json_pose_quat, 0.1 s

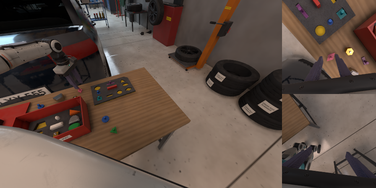R 336 -380 333, 0 0 -100, 0 -100 0, 128. L 478 580 61, 0 0 -100, -98 -22 0, 46. Base. Head 17 49. Camera 144 23 520, 62 19 -76, 30 -96 0
{"right": {"position": [0.336, -0.380, 0.333], "rotation": [0.000, -1.000, 0.000, 0.000], "gripper": 0.128}, "left": {"position": [0.478, 0.580, 0.061], "rotation": [0.000, 0.780, -0.625, 0.003], "gripper": 0.046}, "base": [0.000, 0.000, 0.000], "head": [0.300, 0.860]}

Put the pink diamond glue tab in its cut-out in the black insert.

{"right": {"position": [0.337, -0.380, 0.333]}, "left": {"position": [0.472, 0.591, 0.055], "rotation": [-0.002, 0.758, -0.652, -0.001]}, "head": [0.298, 0.860]}
